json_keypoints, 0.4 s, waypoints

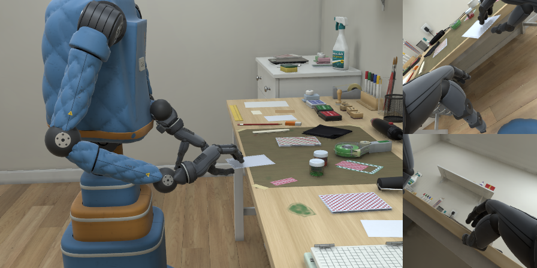R 413 -208 751, 83 34 -45, 42 17 89, 26, tips 17 28 122, 26 70 124, 6 72 124, -15 69 121. L 295 -45 695, 0 0 -100, -100 0 0, 96, tips 17 13 122, 29 -106 123, 6 -107 125, -18 -107 121. Camera 327 -1593 1222, 0 97 -26, 100 -1 -4
{"right": {"points": [313.8, -249.1, 805.3, 403.2, -212.4, 730.4, 422.6, -204.4, 771.9], "thumb": [17.1, 27.7, 122.5], "index": [25.6, 69.6, 124.4], "middle": [5.6, 71.6, 124.2], "ring": [-14.6, 69.4, 121.2]}, "left": {"points": [295.5, -45.6, 814.5, 237.2, -45.3, 694.6, 353.2, -45.4, 694.4], "thumb": [16.9, 12.6, 122.0], "index": [29.1, -106.0, 123.5], "middle": [5.6, -106.9, 124.6], "ring": [-18.0, -107.0, 121.0]}}

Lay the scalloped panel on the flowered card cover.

{"right": {"points": [316.6, -247.5, 792.1, 416.0, -206.5, 736.6, 425.8, -202.6, 765.7], "thumb": [18.4, 41.4, 119.1], "index": [24.8, 59.1, 122.6], "middle": [5.6, 64.8, 123.1], "ring": [-14.7, 66.6, 121.2]}, "left": {"points": [295.4, -45.5, 814.0, 237.3, -45.3, 694.0, 353.3, -45.4, 693.9]}}
